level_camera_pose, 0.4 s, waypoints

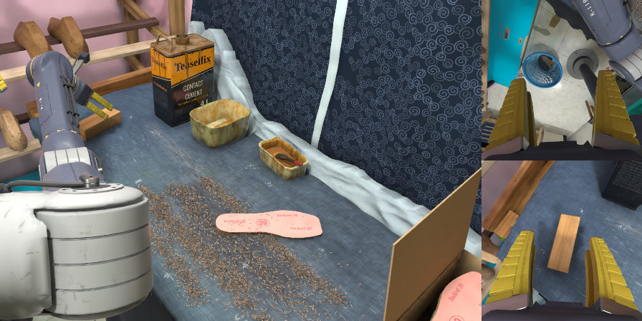R -406 638 1136, 13 73 67, 91 19 -38, 90. L -506 404 757, 0 100 0, 95 0 -31, 110. Camera 732, 3 58 81, 100 -5 0
R398660534513573567591519462090 L373601439500600500595500469110

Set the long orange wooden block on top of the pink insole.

R398661535513573567591519462089
